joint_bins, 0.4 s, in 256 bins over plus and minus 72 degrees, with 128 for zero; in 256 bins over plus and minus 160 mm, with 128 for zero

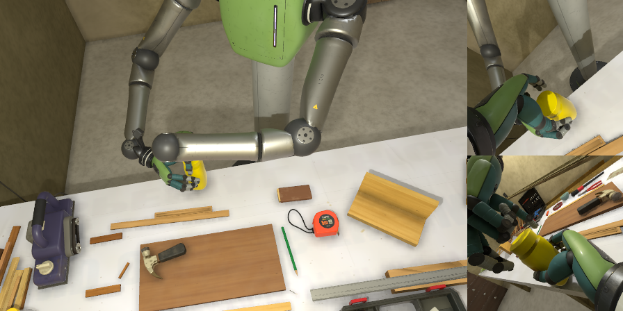R joints 30 31 -52 68 134 -62 -23, 456 -45 78, -61 76 -21, 78 63 0, 65, tips 15 10 125, 20 91 128, 4 87 125, -13 89 122, -28 90 109. L joints 62 9 -70 73 96 -96 -89, 454 -43 146, 0 1 -100, 87 50 0, 83, tips 15 2 124, 24 -96 125, 6 -96 125, -10 -40 66, -21 -39 59. Camera 879 439 1019, -46 -35 -82, -51 86 -7

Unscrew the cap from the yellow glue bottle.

128 128 128 128 128 128 128 132 128 128 128 128 128 128 128 128 128 128 128 128 128 128 128 128 128 128 128 128 128 128 193 128 124 128 128 132 129 128 132 128 128 128 128 128 128 128
